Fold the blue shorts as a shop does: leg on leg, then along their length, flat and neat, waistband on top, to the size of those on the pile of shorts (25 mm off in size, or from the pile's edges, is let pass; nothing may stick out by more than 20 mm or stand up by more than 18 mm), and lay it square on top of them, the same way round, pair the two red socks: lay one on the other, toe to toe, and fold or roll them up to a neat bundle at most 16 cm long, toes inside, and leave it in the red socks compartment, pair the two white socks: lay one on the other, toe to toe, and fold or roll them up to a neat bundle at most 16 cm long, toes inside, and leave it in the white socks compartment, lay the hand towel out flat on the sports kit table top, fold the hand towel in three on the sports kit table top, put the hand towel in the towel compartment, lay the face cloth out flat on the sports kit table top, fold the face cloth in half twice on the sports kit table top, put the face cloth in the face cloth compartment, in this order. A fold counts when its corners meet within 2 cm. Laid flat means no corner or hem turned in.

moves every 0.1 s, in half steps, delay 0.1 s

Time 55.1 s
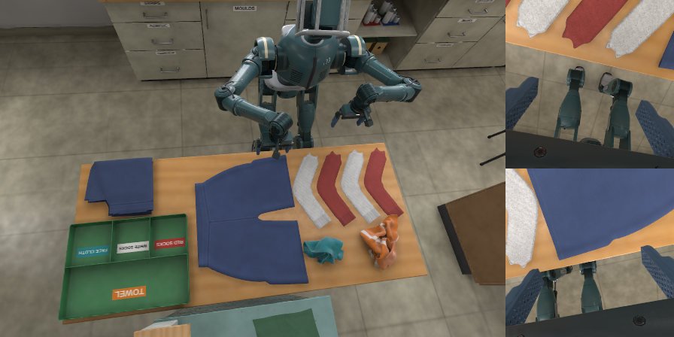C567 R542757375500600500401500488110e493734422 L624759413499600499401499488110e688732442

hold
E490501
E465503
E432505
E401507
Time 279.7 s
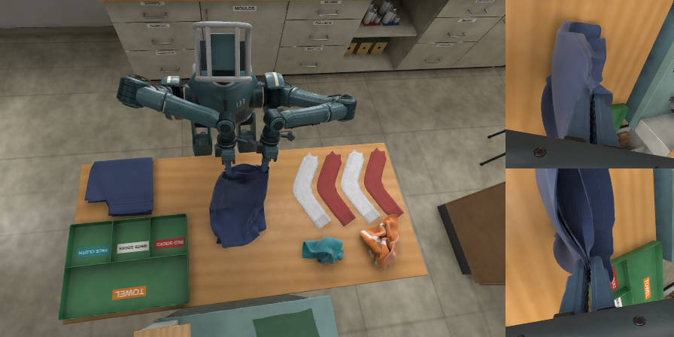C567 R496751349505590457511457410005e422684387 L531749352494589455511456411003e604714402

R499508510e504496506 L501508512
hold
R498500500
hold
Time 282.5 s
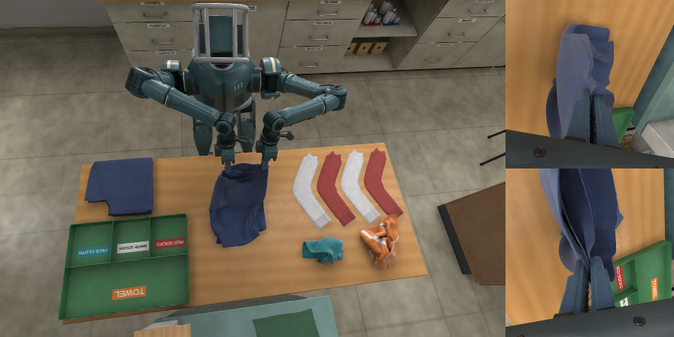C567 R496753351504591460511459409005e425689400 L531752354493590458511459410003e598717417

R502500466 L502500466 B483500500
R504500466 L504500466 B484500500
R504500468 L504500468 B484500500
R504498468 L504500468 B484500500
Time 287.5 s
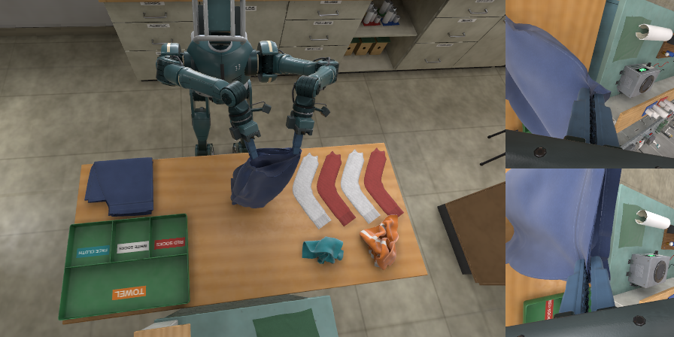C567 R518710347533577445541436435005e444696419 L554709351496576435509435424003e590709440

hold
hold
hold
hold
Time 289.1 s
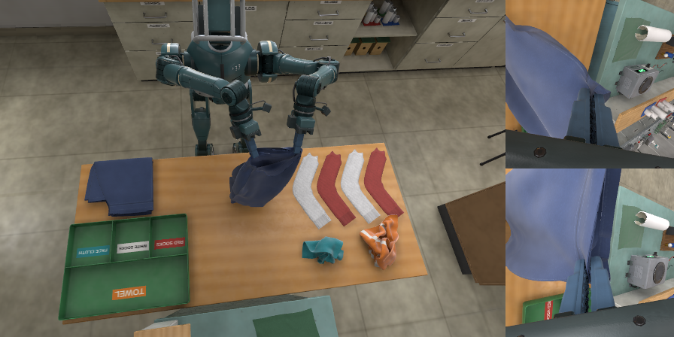C567 R518710347533577445541436435005e444696419 L554709352496576435510435424003e590709441

hold
hold
hold
hold
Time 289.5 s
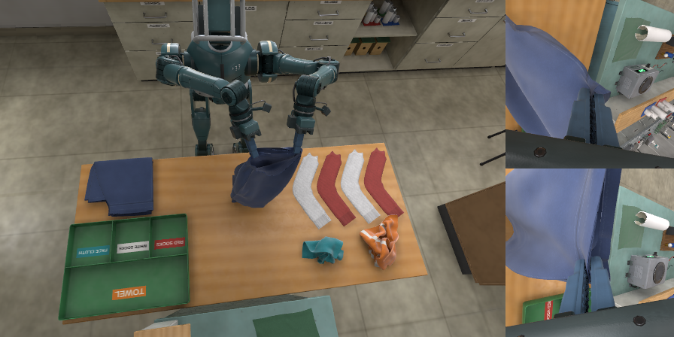C567 R518710347533577445541436435005e444696419 L554709352496576435510435424003e590709441

hold
hold
hold
hold
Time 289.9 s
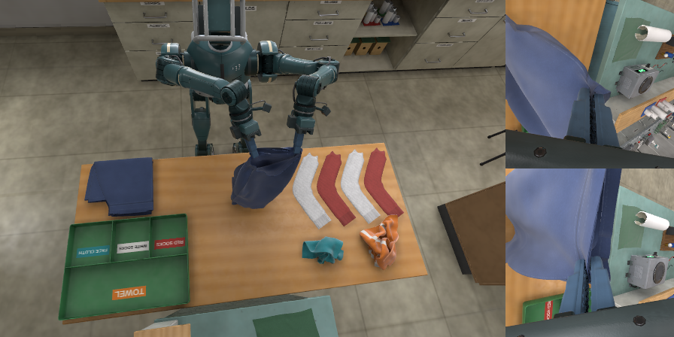C567 R518710347533577445541436435005e444696419 L554709352496576435510435424003e590709441

hold
hold
hold
hold
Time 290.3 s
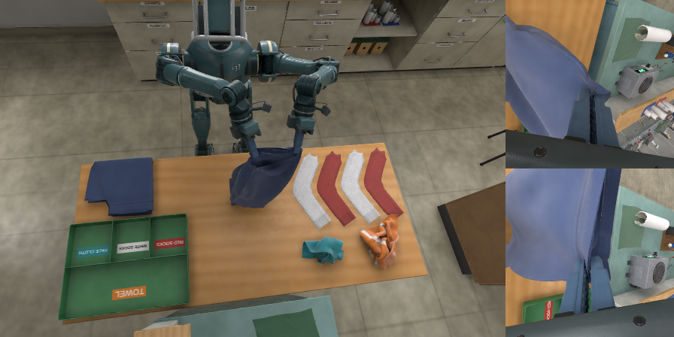C567 R518710347533577445541436435005e444696419 L554709352496576435510435424003e590709441

hold
hold
hold
hold
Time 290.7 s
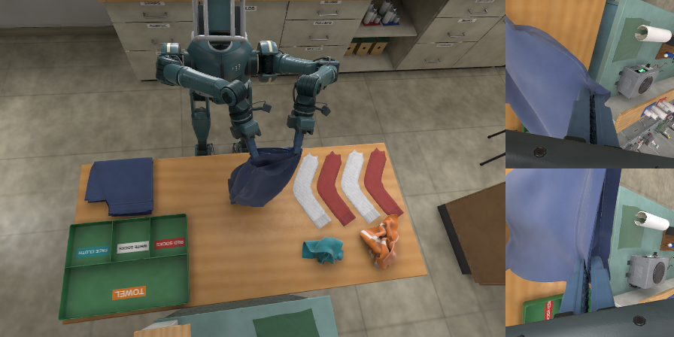C567 R518710347533577445541436435005e444696419 L554709352496576435510435424003e590709441

hold
hold
hold
hold
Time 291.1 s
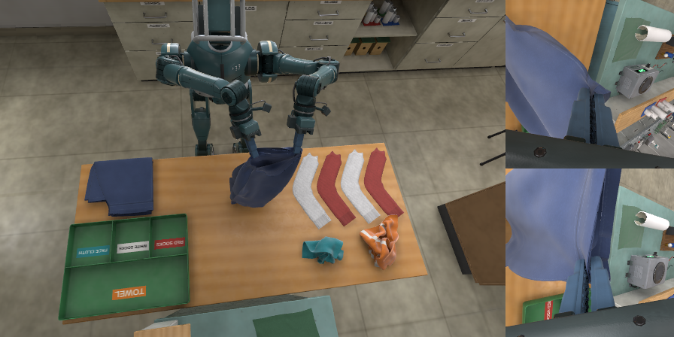C567 R518710347533577445541436435005e444696419 L554709352496576435510435424003e590709441

hold
hold
hold
hold
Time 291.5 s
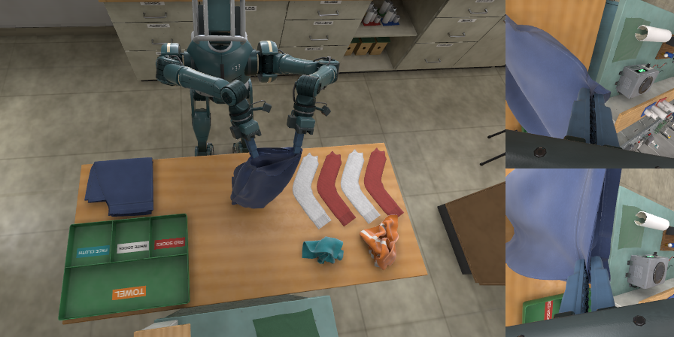C567 R518710347533577445541436435005e444696419 L554709352496576435510435424003e590709441

B501500500
B509499500
B523497500
B538496500
B550494499
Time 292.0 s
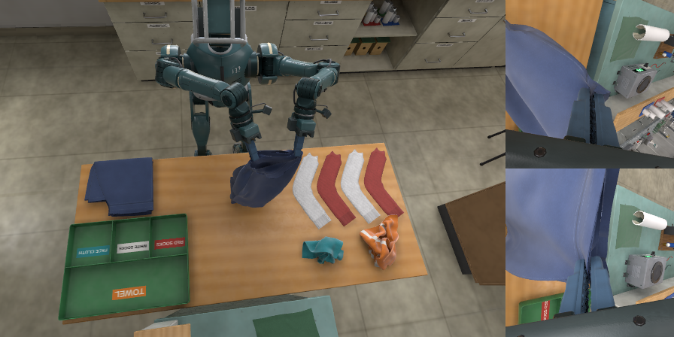C567 R518709342533576445541435435005e444695415 L554708346496575434510435425003e590709437

B557493499
B559493500
B556494500
B549495500
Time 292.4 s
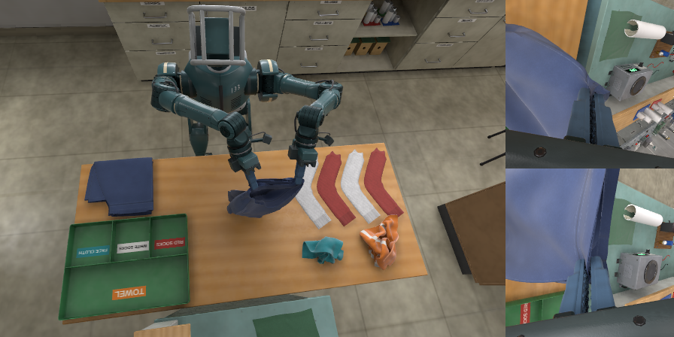C567 R517710316533577445541436435005e444696392 L553709321496576435510435424003e590709413

B538496499
B524497500
B509499500
hold
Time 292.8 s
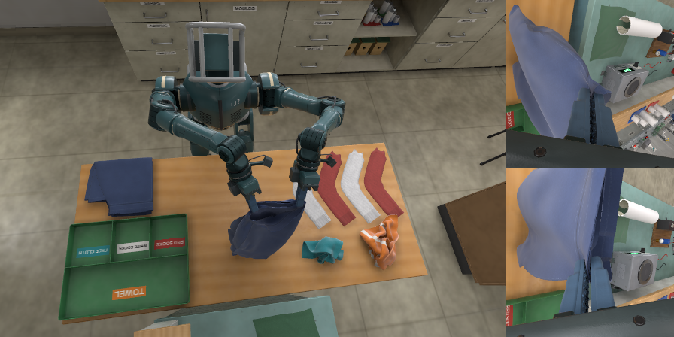C567 R518711301533577445541436435005e444696374 L554709306496576435510436424003e590709396

hold
hold
L500500498
hold
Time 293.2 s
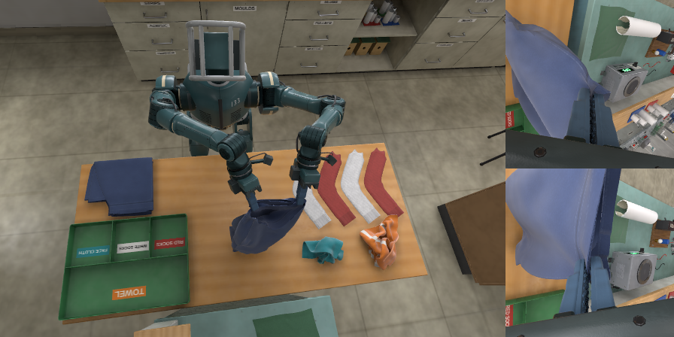C567 R518710302533577445541436435005e444695374 L554709307496576435510435424003e590709396

hold
hold
R500500500 L500500500
hold
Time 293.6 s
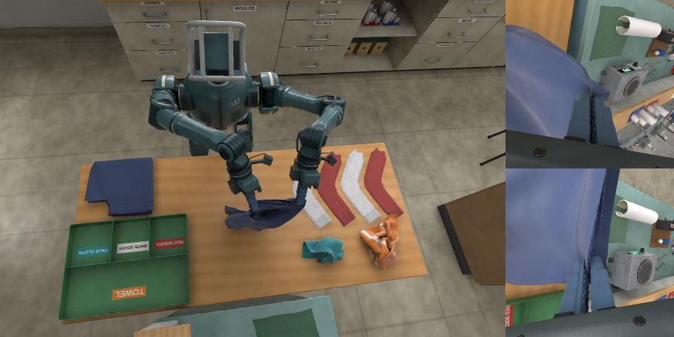C567 R518710302533577445541436435005e444696374 L554709307496576435510435424003e590709396

hold
hold
hold
hold
